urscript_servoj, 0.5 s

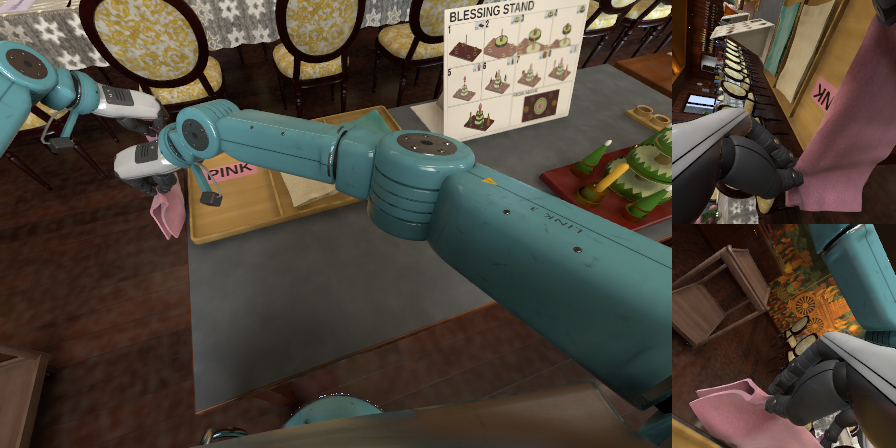R joints 83 -18 -83 44 91 -31 -46, 551 270 122, 33 31 -89, -3 95 32, 0, tips 16 36 125, 22 50 126, 3 50 125. L joints 79 32 -50 44 87 -60 -86, 723 303 123, 47 14 -87, -28 96 0, 0, tips 18 -38 125, 23 -52 126, 4 -47 125. Torso joints 265. Base. Head -8 55. Camera 156 -10 509, 57 -8 -82, -14 -99 0
servoj([1.4571, -0.3125, -1.4518, 0.7644, 1.5947, -0.5360, -0.8041]) # right
rq_move(255) # right
set_thumb([0.016, 0.036, 0.125]) # right
set_index([0.022, 0.050, 0.126]) # right
set_middle([0.003, 0.050, 0.125]) # right
servoj([1.3769, 0.5513, -0.8805, 0.7719, 1.5133, -1.0453, -1.4930]) # left
rq_move(255) # left
set_thumb([0.018, -0.038, 0.125]) # left
set_index([0.023, -0.052, 0.126]) # left
set_middle([0.004, -0.047, 0.125]) # left
set_torso([0.265])
set_base([0.000, 0.000, 0.0000])
set_head([-0.1390, 0.9606])

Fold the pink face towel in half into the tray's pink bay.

servoj([1.4502, -0.2123, -1.4861, 0.8717, 1.5492, -0.5623, -0.7570]) # right
set_thumb([0.018, 0.063, 0.113]) # right
set_index([0.019, 0.031, 0.116]) # right
set_middle([0.005, 0.041, 0.120]) # right
servoj([1.3541, 0.4837, -0.8978, 0.7635, 1.4684, -0.9822, -1.4535]) # left
set_thumb([0.018, -0.066, 0.113]) # left
set_index([0.019, -0.031, 0.117]) # left
set_middle([0.005, -0.039, 0.121]) # left
